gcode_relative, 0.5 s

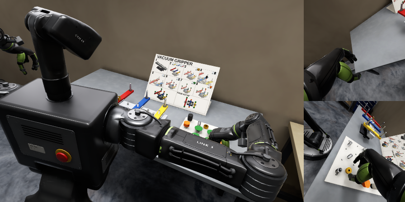R 279 -496 59, 0 0 -100, 34 94 0, 25, tips 15 19 124, 15 75 125, 6 43 74, -10 40 66, -21 39 59. L 327 420 266, 0 0 -100, -100 0 0, 42, tips 15 -19 124, 23 -76 125, 6 -76 125, -10 -40 66, -21 -39 59. Base. Camera -357 -344 660, 83 18 -53, 25 -97 6

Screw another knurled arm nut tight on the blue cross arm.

T1 G91 G1 X5.4 Y-1.0 Z-40.4 A0.0 B0.0 C0.0 S24.9
T2 G91 G1 X0.2 Y-0.1 Z0.0 A0.0 B0.0 C0.0 S42.6
